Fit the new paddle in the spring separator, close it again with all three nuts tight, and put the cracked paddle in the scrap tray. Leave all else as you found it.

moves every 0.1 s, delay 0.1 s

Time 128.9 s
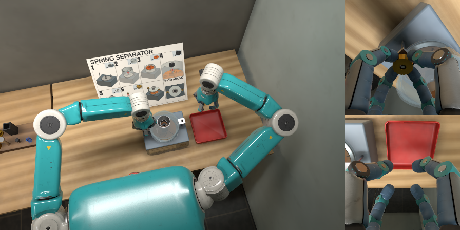C567 R531756372500600500584500445037t500475623i525500623m500525623r475500623e591723338 L468770353500600500458500591021t500518622i517500622m500483622r482500622e402698328

L502498499500448500500
L502498499501450500500
L501498499501458500500
L501498500500468500500
L501498500500483500500m501520488
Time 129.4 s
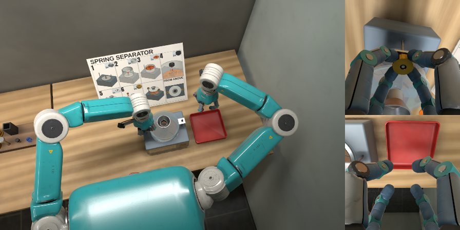C567 R531756372500600500584500445037t500475623i525500623m500525623r475500623e591723338 L468770353500600501404500527021t500518622i516500622m500484622r482500622e406693324

L501498500500494500500t500491495i485500492m501514493r514500493
Lt500489495i483500491m501516492r516500492
Lt500487493i481500489m502518490r519500490
Lt500489495i484500492m501515493r515500493
Lt500496499i494500498m500505498r505500498
Lt500501500i501500500m500499500r499500500
Lt500502500i502500500m500498500r498500500
Lt500503500i503500500m500497500r497500500
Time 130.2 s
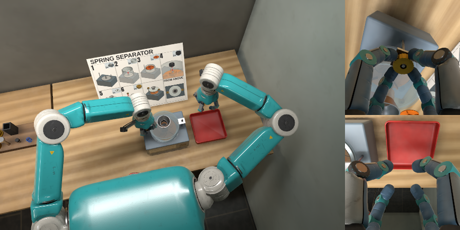C567 R531756372500600500584500445037t500475623i525500623m500525623r475500623e591723338 L469770353500600500401500517025t500520623i519500623m500482622r481500622e406692324

hold
Lr499500500
hold
Lt500501500i503500500m500497500r499500500
Lr498500501
L500499499500502500500t500502500i503500500m500497501
L500499499500512500500m500498501r498500501
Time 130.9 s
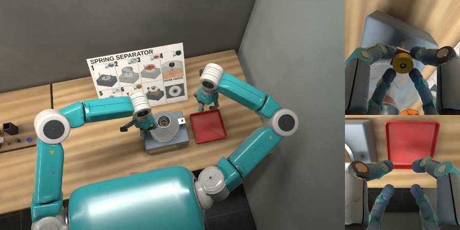C567 R531756372500600500584500445037t500475623i525500623m500525623r475500623e591723338 L469770353500600500402500518032t500523623i523500623m500478622r478500623e406692324

L499499498500524500500
L499499498500536500500m500499500
L500499499500545500500r499500500
L500499500500549500500
L500499500500550500500
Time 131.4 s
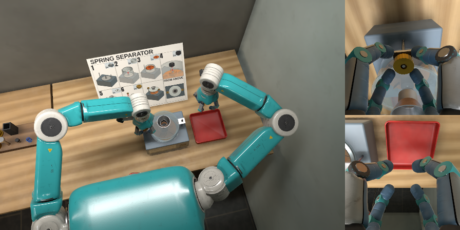C567 R531756372500600500584500445037t500475623i525500623m500525623r475500623e591723338 L469770353500600500435500576035t500524623i524500623m500476623r476500623e403698327

L500498499500550500500
L500498499500551500500
L500499499500550500500
L501499499500550500500
L501499499500551500500
